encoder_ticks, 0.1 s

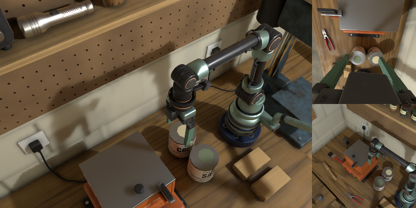R joints -2 1 87 92 4, 370 10 355, 0 0 -100, -5 -100 0, 80. Camera 671 335 1065, -34 -50 -80, -82 57 0
2030,2060,3036,3096,2098,80

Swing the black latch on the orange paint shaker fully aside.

2005,2107,2992,3094,2260,68
